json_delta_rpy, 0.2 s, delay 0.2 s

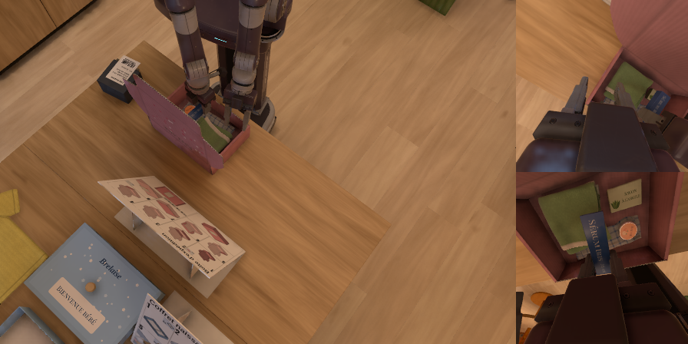R 337 93 132, 0 0 -100, -30 -96 0, 29. L 370 240 191, 49 9 -87, 17 -98 -1, 50. Base. Camera 918 543 1355, -34 -13 -93, -44 89 4

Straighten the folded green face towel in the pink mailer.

{"right": {"position": {"x": -0.1, "y": 0.5, "z": 0.0}, "grip": 0.25}, "left": {"position": {"x": -0.1, "y": 0.5, "z": -0.1}}, "base": {"forward": -31.0, "left": 15.0, "turn_left": -4.7}}
